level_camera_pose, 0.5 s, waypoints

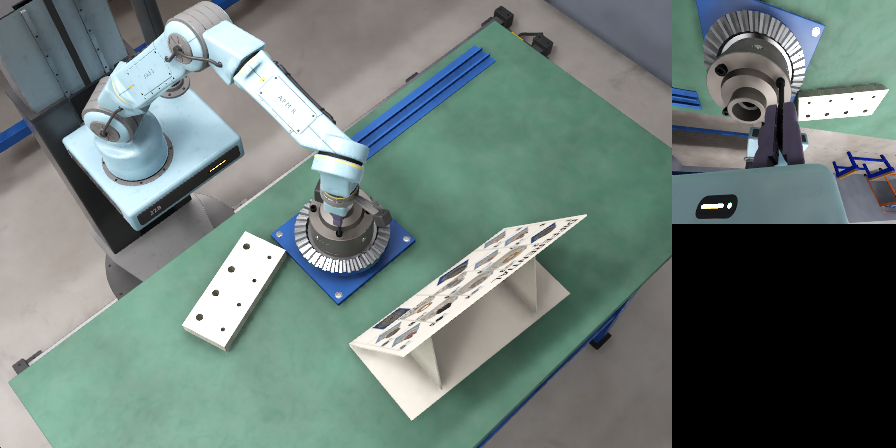R -43 1259 726, -5 100 -2, -35 -3 -93, 5. Base. Camera 1453, -3 87 49, 100 4 0
R489815431495600498465497407005 B500500500

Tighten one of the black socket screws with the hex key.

R489816431495600498482497402000
